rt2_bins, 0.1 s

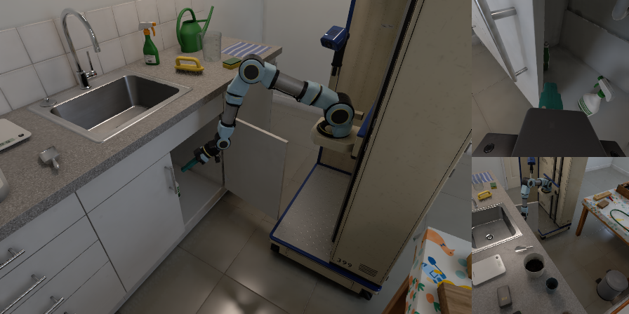R 547 -705 586, 58 -57 -58, -71 -71 0, 0. Camera 1297 87 1502, -66 -43 -62, -54 84 -1

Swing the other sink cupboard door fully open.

0 135 118 122 128 128 128 255
